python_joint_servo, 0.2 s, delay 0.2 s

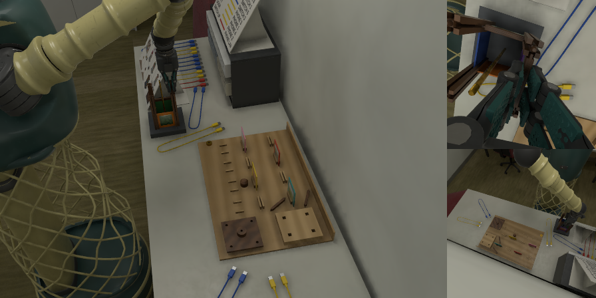R joints 116 1 49 114 -77 -45 13, 536 143 1022, 0 0 -100, 100 -10 0, 8. Torso joints 836. Base. Camera 367 -1327 2068, 17 70 -70, 96 -29 -5
arm.servo_j([2.025, 0.013, 0.855, 1.992, -1.337, -0.779, 0.235])
arm.gripper.move(0.008)
torso.move(0.836)
base.move(0.000, 0.000, 0.000)

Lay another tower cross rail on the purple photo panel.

arm.servo_j([2.015, 0.004, 0.845, 1.985, -1.346, -0.768, 0.239])
arm.gripper.move(0.000)
